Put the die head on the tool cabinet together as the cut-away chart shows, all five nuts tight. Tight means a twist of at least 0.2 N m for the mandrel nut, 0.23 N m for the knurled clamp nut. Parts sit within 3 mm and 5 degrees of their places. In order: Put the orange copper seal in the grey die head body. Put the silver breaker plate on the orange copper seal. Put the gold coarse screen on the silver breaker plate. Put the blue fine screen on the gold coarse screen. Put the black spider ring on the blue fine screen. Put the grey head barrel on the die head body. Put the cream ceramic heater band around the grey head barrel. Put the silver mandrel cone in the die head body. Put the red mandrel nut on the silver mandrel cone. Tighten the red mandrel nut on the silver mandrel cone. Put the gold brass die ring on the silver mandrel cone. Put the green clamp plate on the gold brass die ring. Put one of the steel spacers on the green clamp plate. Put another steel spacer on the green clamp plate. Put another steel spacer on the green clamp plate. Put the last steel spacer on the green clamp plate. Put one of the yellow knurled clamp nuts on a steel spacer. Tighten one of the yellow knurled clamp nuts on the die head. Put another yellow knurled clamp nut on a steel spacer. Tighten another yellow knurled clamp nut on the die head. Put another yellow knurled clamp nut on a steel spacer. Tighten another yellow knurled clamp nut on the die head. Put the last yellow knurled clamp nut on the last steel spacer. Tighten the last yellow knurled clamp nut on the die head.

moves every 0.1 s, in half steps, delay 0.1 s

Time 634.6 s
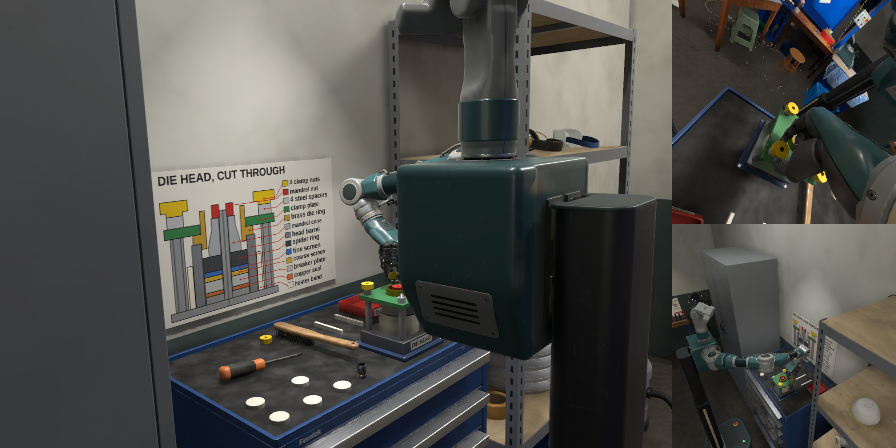C510 R532586572500600500568500427012t514528624i516566625m507544572r490540564l479539557e573521539

R501500497t503522493i503479493m500500497r500500497
Rm500500497l500500498
Rm500500497r500500497l500500498
hold
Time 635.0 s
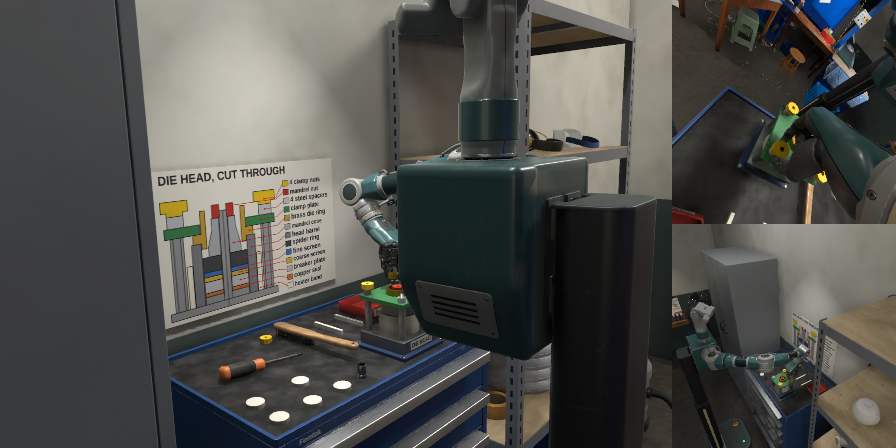C510 R532586572500600500568500427011t514528624i515566625m507544568r490540561l479539555e573521539

Rm500500497r500501497l500501498
R501500497500502500500
R501500497500536500500m500500497
R501500497502582499500m500501498r499501499l500501499
R501500497500608500500e534518500
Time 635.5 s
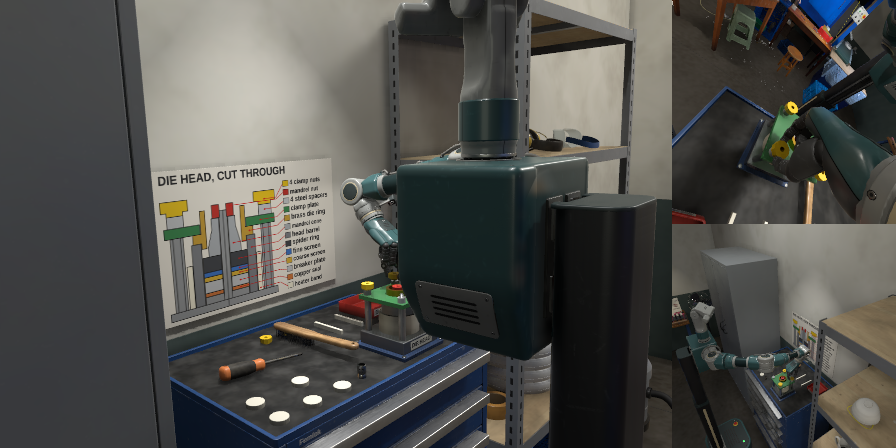C510 R532586572500600500561500421011t514528624i515566625m507544565r490541558l479540552e574522539

R501500497500614500500
R501500497500616500500m500500499r500501499l500501499e574504492
R501500496501616502500
R501498496501616502500
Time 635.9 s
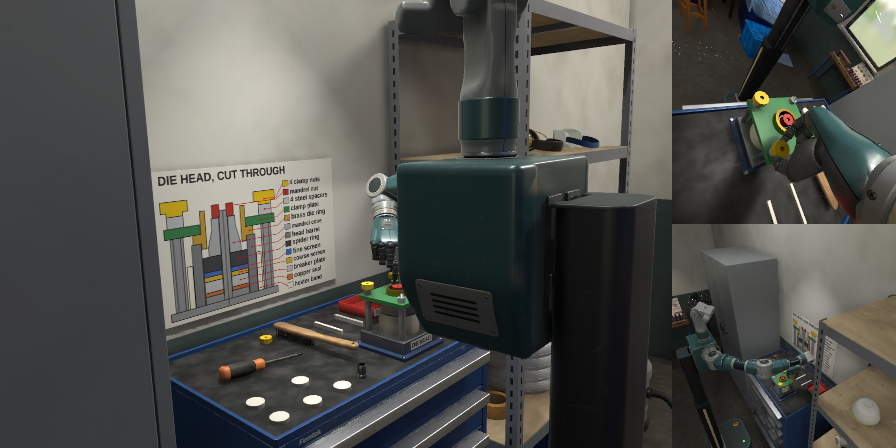C510 R532586572501600500476500403012t514529624i515566625m507545563r490542556l478542551e590524538

R501498497501616502500e610502470
R501498497500616500500
R501498496501614502500
R501498496501606502500
